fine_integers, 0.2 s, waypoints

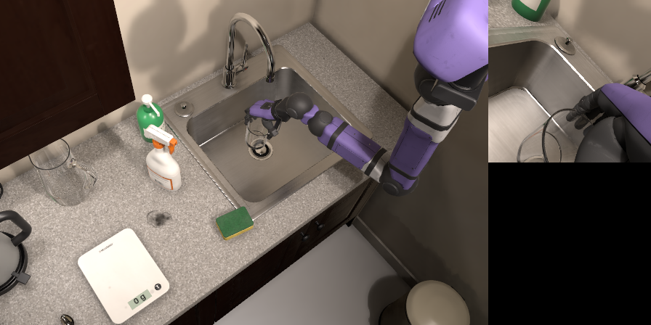R -57 -393 939, 1 0 -100, -18 -98 0, 70, tips 15 3 123, 22 89 122, 4 88 123, -12 83 120, -27 85 106. Base. Camera 747 -87 2180, -47 -20 -86, -48 87 6
-5697,-39345,93944,-31240,2914,-75,7032,1490,322,12312,2171,8924,12226,378,8786,12257,-1239,8346,11965,-2730,8474,10560,0,0,0

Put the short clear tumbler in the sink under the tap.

-9323,-40281,90191,-31148,4201,8,5520,1790,4129,11611,2066,6517,12211,407,8030,12254,-1242,8328,11964,-2719,8476,10571,1,-1,0
